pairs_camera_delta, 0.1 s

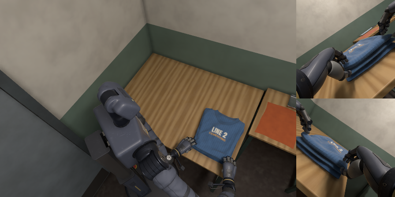R 494 411 1294, 23 -11 97, 12 -98 -14, 24, tips 15 29 123, 21 67 125, 4 67 125, -13 68 122, -28 70 109. L 313 328 1385, 65 9 75, -49 81 33, 30, tips 15 -24 125, 21 -68 125, 4 -69 125, -13 -69 122, -27 -71 109. Base. Camera 2243, -16 -54 -83

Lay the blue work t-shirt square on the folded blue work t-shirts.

R: position x=-7 y=+5 z=-13 rotation rx=-0.5 ry=-0.1 rz=+0.1 grip=+10 thumb thumb_x=-1 thumb_y=-6 thumb_z=+1 index index_x=+0 index_y=+4 index_z=+1 middle middle_x=+0 middle_y=+4 middle_z=+1 ring ring_x=+0 ring_y=+4 ring_z=+0 little little_x=+0 little_y=+4 little_z=+0 | L: position x=-10 y=+3 z=-11 rotation rx=-0.4 ry=-0.5 rz=+0.4 grip=+4 thumb thumb_x=+0 thumb_y=+1 thumb_z=+0 index index_x=+0 index_y=-3 index_z=+0 middle middle_x=+0 middle_y=-3 middle_z=+0 ring ring_x=+0 ring_y=-3 ring_z=+0 little little_x=+0 little_y=-3 little_z=+0
